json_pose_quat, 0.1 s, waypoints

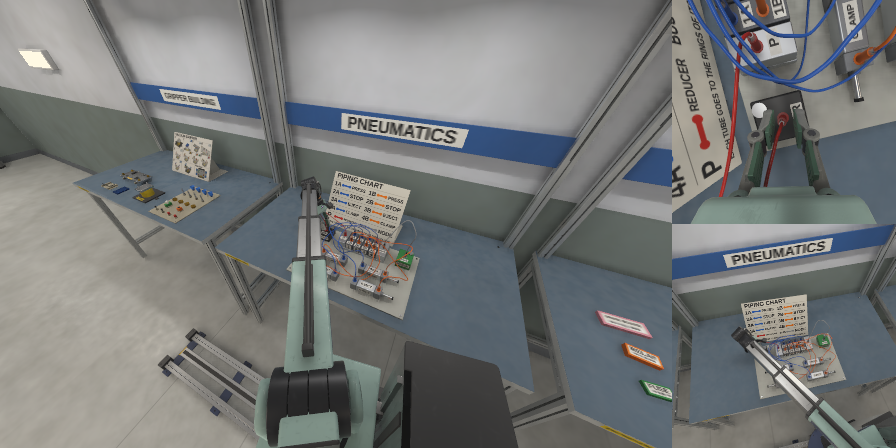R 265 -753 87, -37 16 -91, 39 92 0, 24. Base. Camera -23 88 852, 20 -74 -65, -96 -27 0
{"arm": {"position": [0.265, -0.753, 0.087], "rotation": [0.204, -0.196, -0.958, -0.041], "gripper": 0.024}, "base": [0.000, 0.000, 0.000]}

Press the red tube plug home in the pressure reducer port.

{"arm": {"position": [0.261, -0.752, 0.079]}}
